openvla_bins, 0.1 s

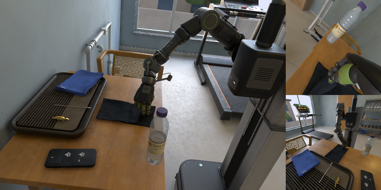R 15 78 966, -9 85 52, -24 49 -84, 0, tips 14 42 113, 25 53 110, 7 56 116, -12 48 55, -26 45 51. Camera 621, 9 -85 -52

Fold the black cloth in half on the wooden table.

120 121 134 128 134 133 0 128 128 128 128 128 128 128 128 128 128 128 128 128 128 128
